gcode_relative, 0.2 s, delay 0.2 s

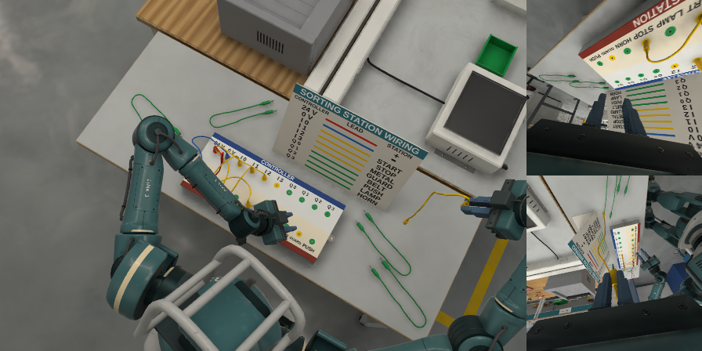R 512 -334 531, 1 53 -85, -100 1 0, 10. L 364 -3 195, 43 -44 -79, 71 70 0, 30. Base. Camera 100 -52 1511, 25 13 -96, 48 -88 1

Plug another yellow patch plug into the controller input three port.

T1 G91 G1 X0.0 Y0.0 Z0.0 A0.0 B0.0 C0.0 S0.0
